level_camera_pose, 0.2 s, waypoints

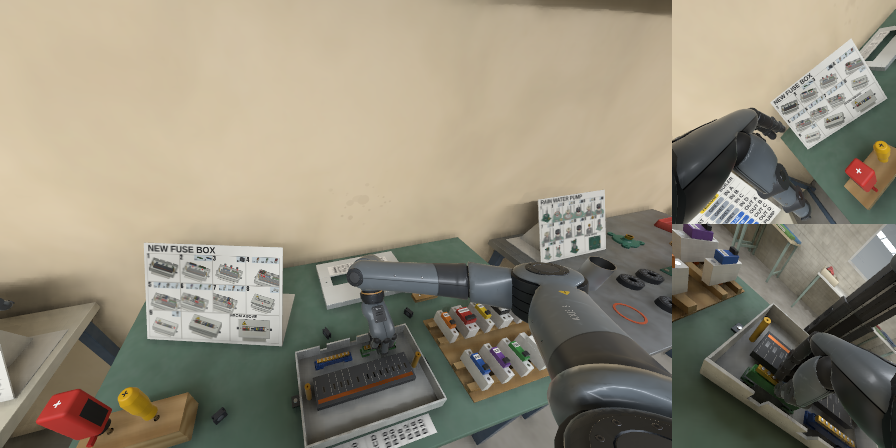R 127 640 339, -3 100 -1, 27 0 -96, 1, tips 16 39 123, 24 56 125, 6 56 125, -13 42 59. L -545 305 165, 0 100 0, -1 0 -100, 96, tips 17 13 122, 29 -106 123, 6 -107 125, -18 -107 121. Base. Head -14 34. Camera 1529, 0 56 83, 100 0 0
R532660335497600499527500404001t500500500i500500500m500500500r500500500 L364576291500600500499500400096t500500500i500500500m500500500r500500500 B500500500 E500500

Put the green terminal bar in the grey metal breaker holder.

R532661334497600499529500404000t505530486i499483493m500484491r500500501
